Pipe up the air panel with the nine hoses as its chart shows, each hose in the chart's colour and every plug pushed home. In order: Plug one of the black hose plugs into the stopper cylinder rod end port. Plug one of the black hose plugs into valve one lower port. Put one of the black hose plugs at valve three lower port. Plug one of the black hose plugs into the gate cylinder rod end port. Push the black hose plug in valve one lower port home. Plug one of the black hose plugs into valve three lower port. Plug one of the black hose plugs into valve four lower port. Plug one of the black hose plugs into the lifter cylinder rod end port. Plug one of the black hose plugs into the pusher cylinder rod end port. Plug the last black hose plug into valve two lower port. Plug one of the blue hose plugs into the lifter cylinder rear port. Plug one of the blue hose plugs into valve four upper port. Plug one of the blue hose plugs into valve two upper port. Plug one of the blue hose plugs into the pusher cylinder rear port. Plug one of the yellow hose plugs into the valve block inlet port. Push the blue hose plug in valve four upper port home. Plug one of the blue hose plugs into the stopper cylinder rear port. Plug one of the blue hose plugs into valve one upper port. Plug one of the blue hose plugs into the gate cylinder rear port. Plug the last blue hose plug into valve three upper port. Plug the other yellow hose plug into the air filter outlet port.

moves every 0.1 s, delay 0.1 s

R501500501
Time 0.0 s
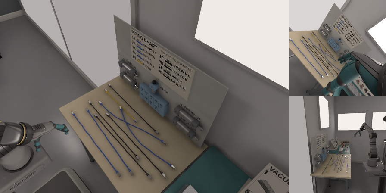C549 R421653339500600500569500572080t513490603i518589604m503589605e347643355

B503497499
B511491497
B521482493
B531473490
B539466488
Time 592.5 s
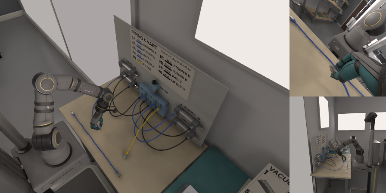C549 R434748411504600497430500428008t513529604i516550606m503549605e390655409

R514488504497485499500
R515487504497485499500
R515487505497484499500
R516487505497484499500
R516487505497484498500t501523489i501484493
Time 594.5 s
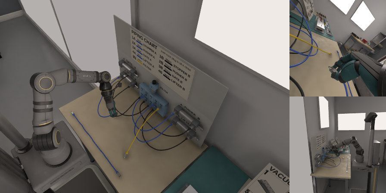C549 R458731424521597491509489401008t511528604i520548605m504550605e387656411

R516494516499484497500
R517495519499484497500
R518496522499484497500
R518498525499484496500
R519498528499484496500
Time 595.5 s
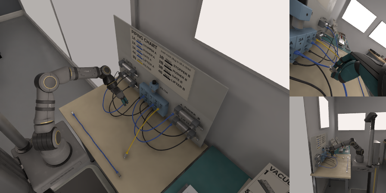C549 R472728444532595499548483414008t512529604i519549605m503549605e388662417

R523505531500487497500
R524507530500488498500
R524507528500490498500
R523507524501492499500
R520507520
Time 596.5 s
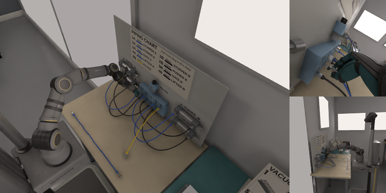C549 R488733464535593506564481426008t513529604i519549605m503549605e399675425

R506503504
hold
hold
hold
hold
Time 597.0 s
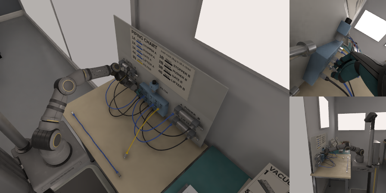C549 R490735466535593506565481426008t513529604i519549605m503549605e401678426

hold
R501499499
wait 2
R503500500t504521491i498486494m501492496
R504501501t504520492i498487495m501493497
R505501501t504519493
R504501502t503518493i498488495
R504500502m500494497
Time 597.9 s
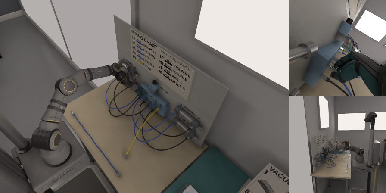C549 R491735466535594506565481426008t514529604i518550606m504549605e402679426

R503500502t502518494i498488496m500495498
R503499501t502517494i499489496
R502499501
hold
hold
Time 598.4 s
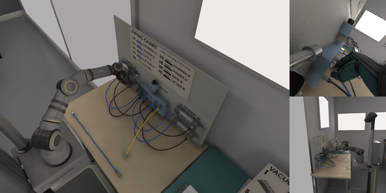C549 R492735467535594506565481426008t514529604i517550606m503549605e403680427

hold
R500500499
R499500498
R498500499
R497499499t501516494
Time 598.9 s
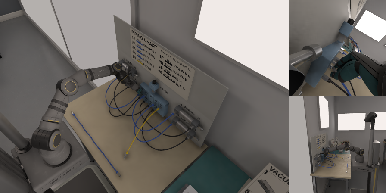C549 R492735467535593506565481426008t514529604i517550606m503549605e403680427

R498499500
Rt500516494
hold
hold
R500500500
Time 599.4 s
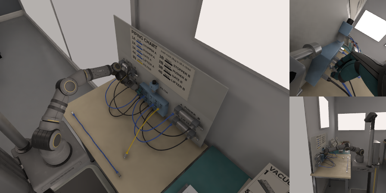C549 R491735467535593506565481426008t513529604i517550606m503549605e403680427

hold
R501500501
hold
R502499501
R502499501
hold
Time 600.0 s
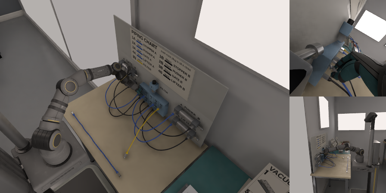C549 R491735468535593506565481426008t513529604i517550606m503549605e403680427

hold
hold
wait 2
R501500500
R502500500
Rt499516494
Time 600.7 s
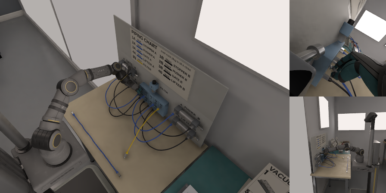C549 R491735468535593506565481426008t513529604i517550606m503549605e403681427

R502499501
hold
hold
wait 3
R501499500t500515495i500490496m501495498
Rt500514495
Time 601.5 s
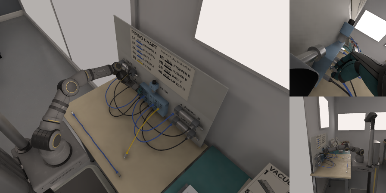C549 R492735468535594506564481426008t512529604i517550606m503549605e404681427

R501498500
R501497500i500490497m500496498
hold
R501497500
R501497500
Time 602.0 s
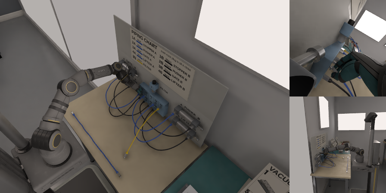C549 R492735468535594506564481426008t511529604i518550606m503550605e404681427

hold
R500496501t502513496
hold
R500496501
R501497501
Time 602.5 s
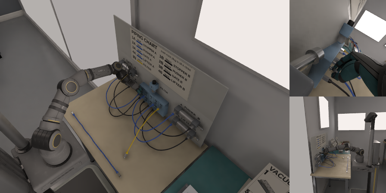C549 R492734468535594506564481426009t511529604i518550606m503550605e404681427

hold
hold
hold
Rt503513496i499491497
R501497501
Rt503512496
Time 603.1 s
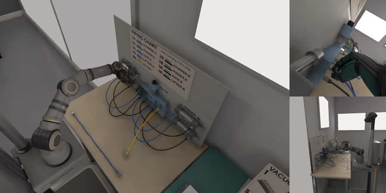C549 R492734468535594506564481426009t511529604i518550606m503550605e404681427

Ri500492497
R501497501
hold
R502497501m500496499
hold
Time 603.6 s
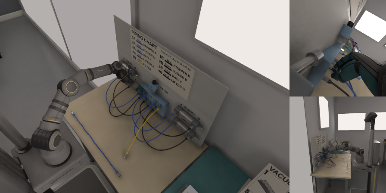C549 R492733468535594506564481426009t511528604i517550606m503550605e404681427

R502497501
hold
hold
hold
Rt504511496
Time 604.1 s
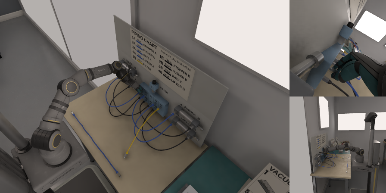C549 R492733468535594506565481426009t511529604i517550606m503550605e404681427

hold
hold
Rt505519493i500487495m501493497
R502499502t506529486i499481491m501490495
R503499503t507531485i499479491m501489495
